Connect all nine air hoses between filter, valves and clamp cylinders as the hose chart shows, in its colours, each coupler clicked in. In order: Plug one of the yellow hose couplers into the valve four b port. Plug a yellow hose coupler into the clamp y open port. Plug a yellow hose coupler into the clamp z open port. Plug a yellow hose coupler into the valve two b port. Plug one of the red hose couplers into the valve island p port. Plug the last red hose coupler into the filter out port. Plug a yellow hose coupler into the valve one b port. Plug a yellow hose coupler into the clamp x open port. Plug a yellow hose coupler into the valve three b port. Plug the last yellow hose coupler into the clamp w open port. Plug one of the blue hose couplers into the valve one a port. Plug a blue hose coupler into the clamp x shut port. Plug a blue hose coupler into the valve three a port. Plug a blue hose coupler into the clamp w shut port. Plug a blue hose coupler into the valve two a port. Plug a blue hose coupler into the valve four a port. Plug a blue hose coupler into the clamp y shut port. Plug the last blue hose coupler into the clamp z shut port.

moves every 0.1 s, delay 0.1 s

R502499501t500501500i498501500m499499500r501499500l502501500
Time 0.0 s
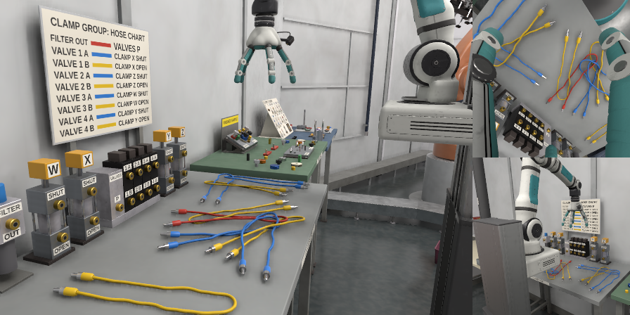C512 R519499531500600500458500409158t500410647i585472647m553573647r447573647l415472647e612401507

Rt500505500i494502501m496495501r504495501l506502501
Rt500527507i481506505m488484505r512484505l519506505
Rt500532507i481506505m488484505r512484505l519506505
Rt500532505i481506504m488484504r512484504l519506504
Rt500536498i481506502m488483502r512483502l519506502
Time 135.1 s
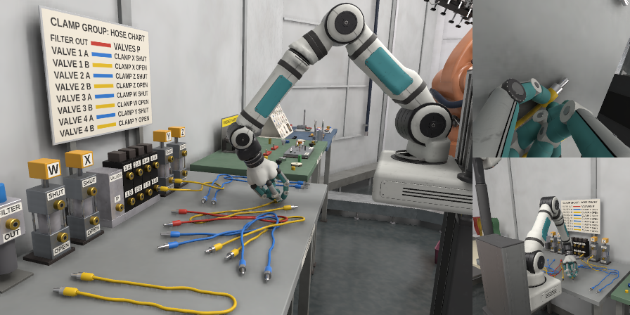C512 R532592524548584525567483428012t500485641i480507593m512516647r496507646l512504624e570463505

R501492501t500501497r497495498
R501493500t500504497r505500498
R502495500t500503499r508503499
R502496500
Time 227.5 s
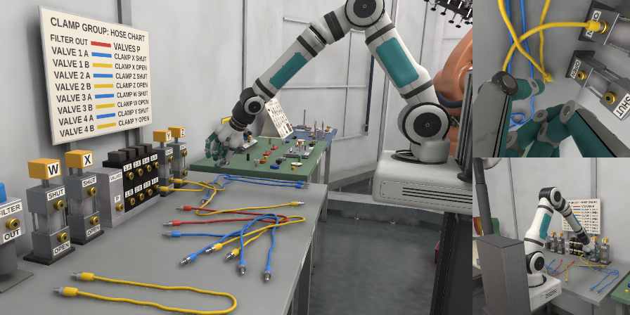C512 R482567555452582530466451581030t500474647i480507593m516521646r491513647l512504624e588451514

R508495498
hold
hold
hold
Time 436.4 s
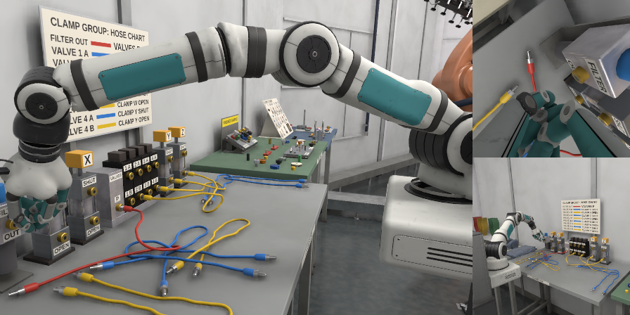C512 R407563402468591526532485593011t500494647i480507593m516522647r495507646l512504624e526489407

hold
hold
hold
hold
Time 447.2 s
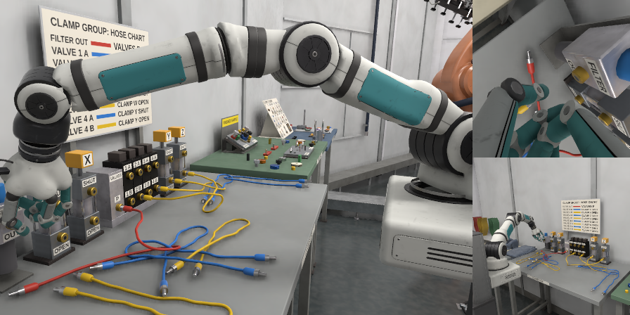C512 R407563402468591526532485593027t500482647i480507593m516522647r488517647l512504624e526489407

hold
hold
hold
hold
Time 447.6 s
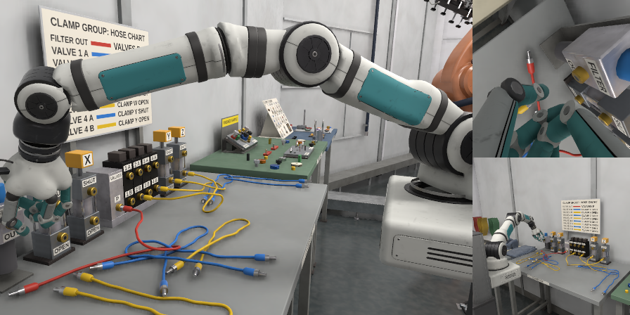C512 R407563402468591526532485593027t500482647i480507593m516522647r488517647l512504624e526489407

hold
hold
hold
hold
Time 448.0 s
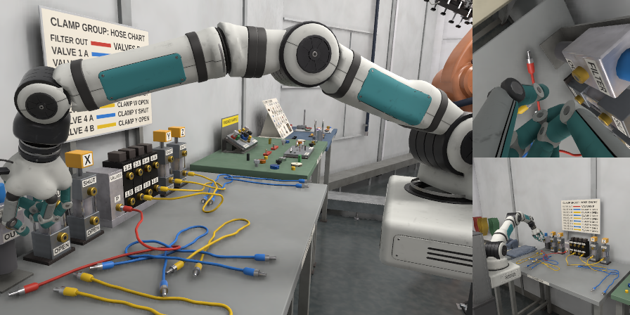C512 R407563402468591526532485593027t500482647i480507593m516522647r488517647l512504624e526489407

hold
hold
hold
hold
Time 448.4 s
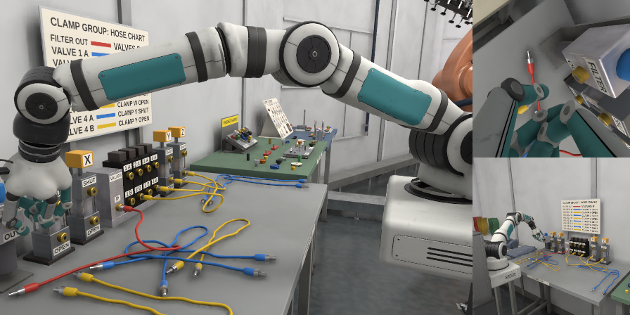C512 R407563402468591526532485593027t500482647i480507593m516522647r488517647l512504624e526489407

hold
hold
hold
hold
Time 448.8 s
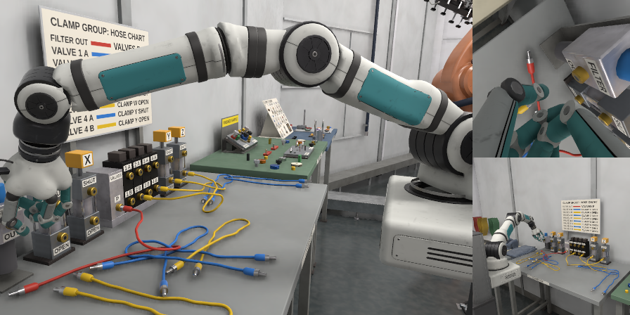C512 R407563402468591526532485593027t500482647i480507593m516522647r488517647l512504624e526489407

hold
hold
hold
hold
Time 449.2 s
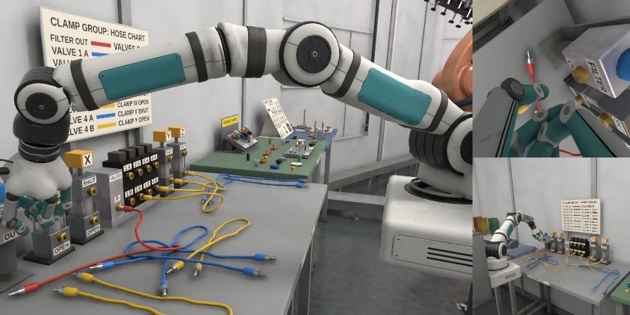C512 R407563402468591526532485593027t500482647i480507593m516522647r488517647l512504624e526489407

hold
hold
hold
R504499500
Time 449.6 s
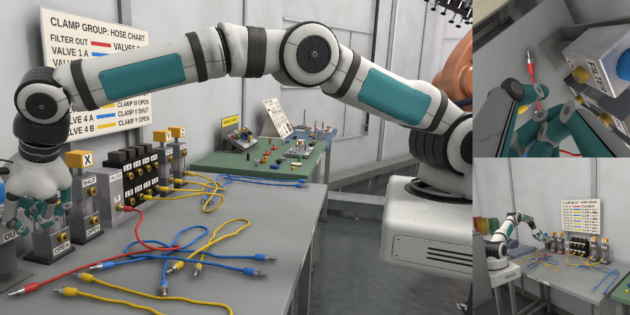C512 R407563402468591526532485593027t500482647i480507593m516522647r488517647l512504624e526489407

R507499499
R512498498
R516498498
R519499498499498499500
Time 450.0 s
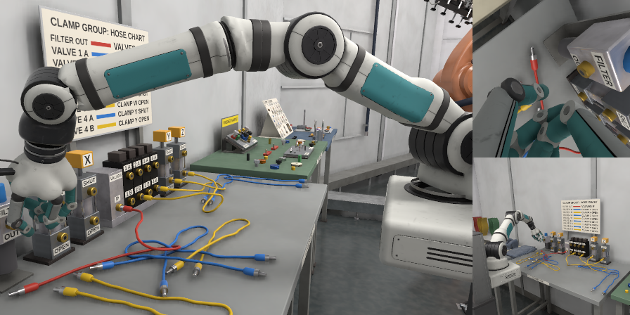C512 R411563401468591526532485593027t500482647i480507593m516522647r488517647l512504624e529484407

R521500500499496498500
R519501505499493497500
R516501509499489496500
R513502512499486494500
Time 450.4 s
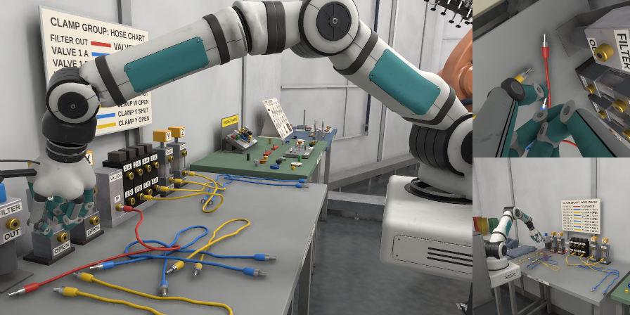C512 R419564403469593521521485597027t500482647i480507593m516522647r488517647l512504624e534475410

R512502514498484494500
R511501514497484495500
R511501515497484496500
R511500514497483496500
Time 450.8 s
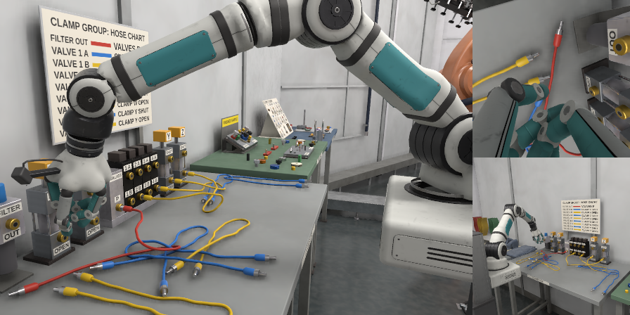C512 R423565407472595512499487599027t500482647i480507593m516522647r488517647l512504624e536472413

R511500514497482497500
R511499514497482499500
R511498515498483500500
R511498515498483500500
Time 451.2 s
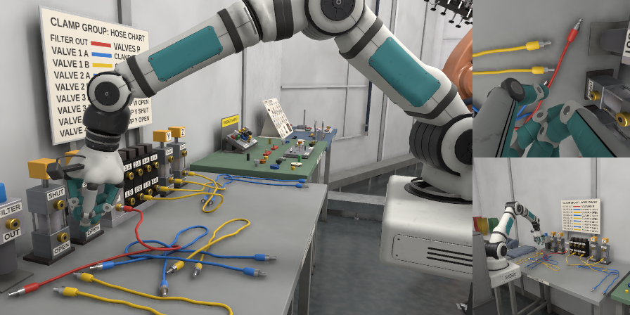C512 R428566414473596500469491595027t500482647i480507593m516522647r488517647l512504624e540467420

R511498515497482501500
R511497516498482502500
R511496515498483503500
R511496515498483504500
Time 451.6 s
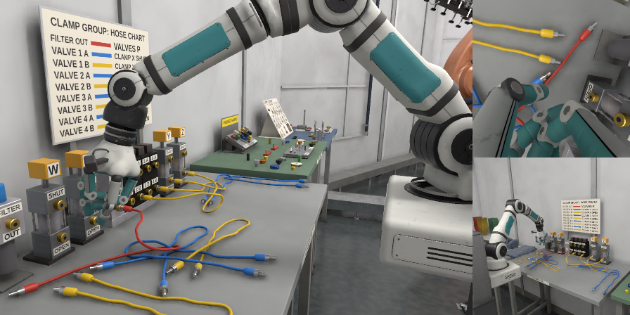C512 R432565420472595489445493583027t500482647i480507593m516522647r488517647l512504624e543463425

R511496517499483505500
R509497517501483505500
R507498516502483503500
R504501515502483501500
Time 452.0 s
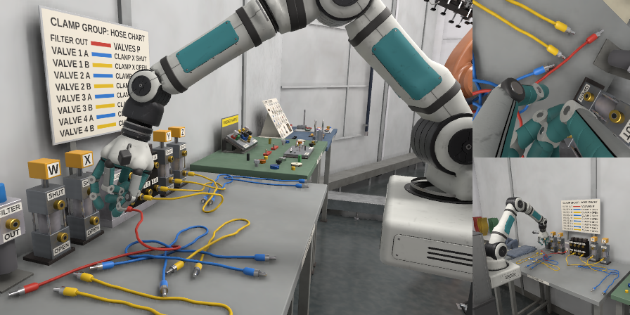C512 R435564426469594483428489569027t500482647i480507593m516522647r488517647l512504624e546461429

R502503514503483500500
R502504514503483499500
R502503514504483498500
R502503515504483498500
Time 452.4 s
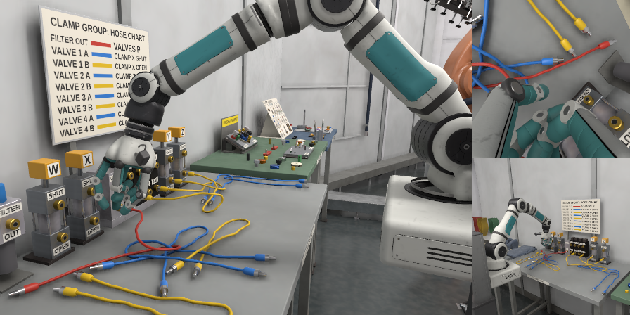C512 R436566433476595480411487544027t500482647i480507593m516522647r488517647l512504624e543464433

R502504515503483498500
R502504515502483498500
R503504515502482498500
R504504516502482499500
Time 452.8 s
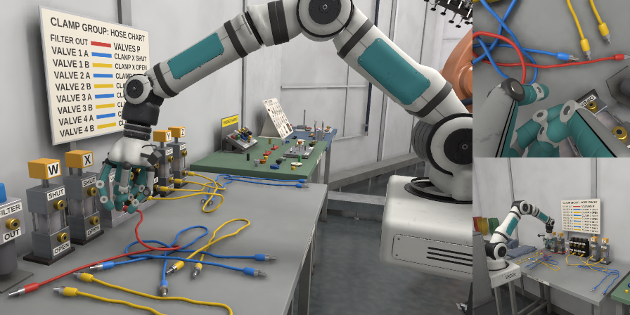C512 R437568439485596478402489518027t500482647i480507593m516522647r488517647l512504624e539468436

R504504516501482499500
R505504516501482498500
R505503517501482499500
R505503516500482499500
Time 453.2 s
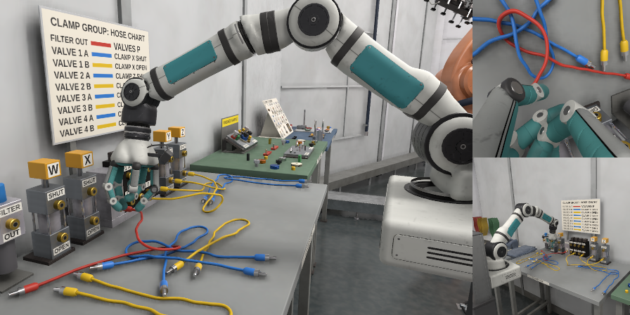C512 R439570446493597476401491490027t500482647i480507593m516522647r488517647l512504624e536473440

R505503516499483499500
R505505515499485499500
R505506512500487499500
R504509508500490499500
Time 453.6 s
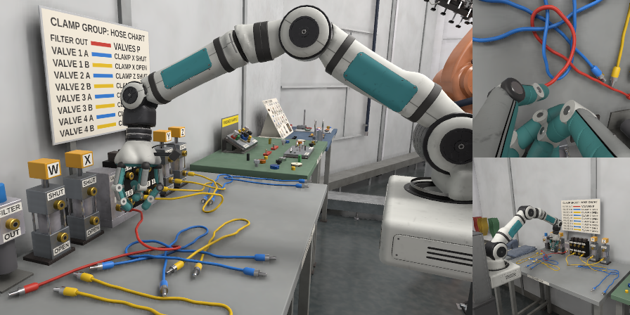C512 R441573453501597475406492467027t500482647i480507593m516522647r488517647l512504624e533478443

R502510506499494500500
R501513504
R501514502
R501515500
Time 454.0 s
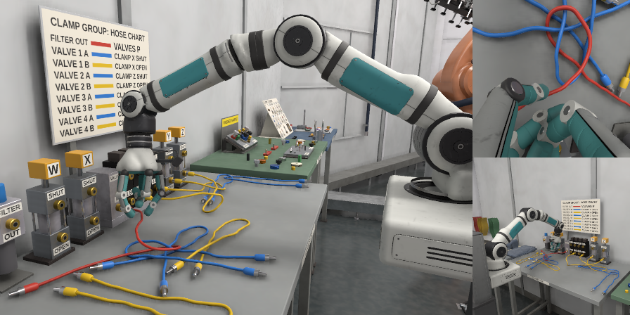C512 R441579454502596474408492462027t500482647i480507593m516522647r488517647l512504624e531481445

R501513501
R501512501
R501511501
R501507501
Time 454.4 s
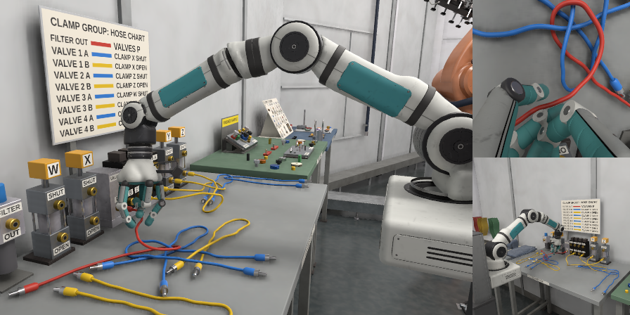C512 R441585454502596474408492462027t500482647i480507593m516522647r488517647l512504624e530484445

R501503501
hold
hold
R501499500
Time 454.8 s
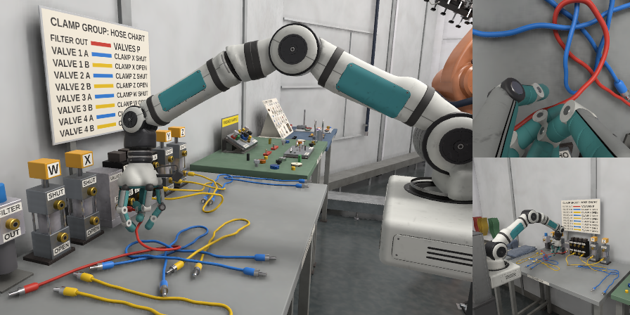C512 R441586455502597474408492462027t500482647i480507593m516522647r488517647l512504624e530485445

hold
hold
hold
hold
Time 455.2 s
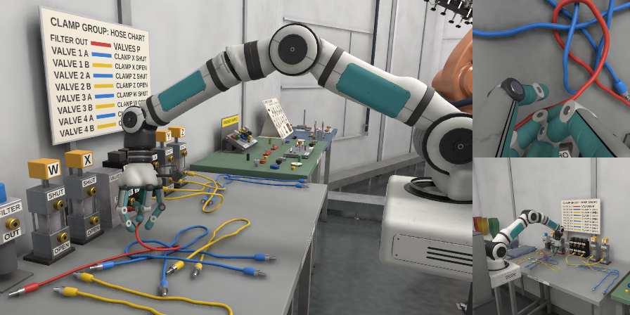C512 R440586454502597474408492462027t500482647i480507593m516522647r488517647l512504624e530485445

hold
hold
hold
hold
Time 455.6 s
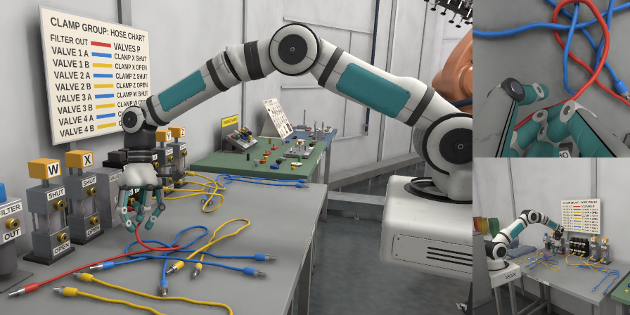C512 R440586454502597474408492462027t500482647i480507593m516522647r488517647l512504624e530485445

hold
hold
hold
hold
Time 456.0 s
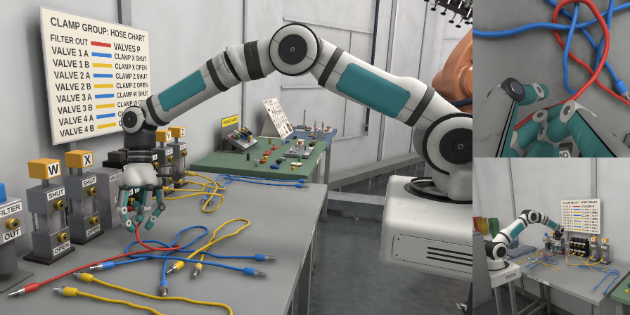C512 R440586454502597474408492462027t500482647i480507593m516522647r488517647l512504624e530485445

hold
hold
hold
hold
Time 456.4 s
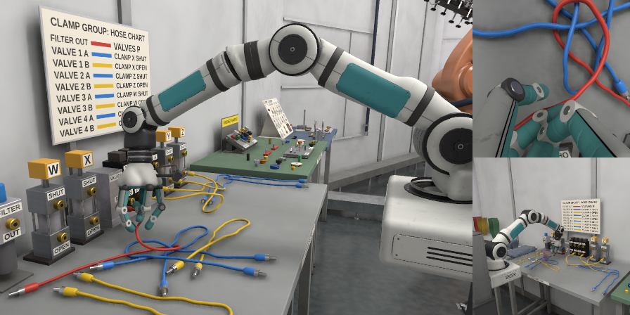C512 R440586454502597474408492462027t500482647i480507593m516522647r488517647l512504624e530485445

hold
hold
hold
hold
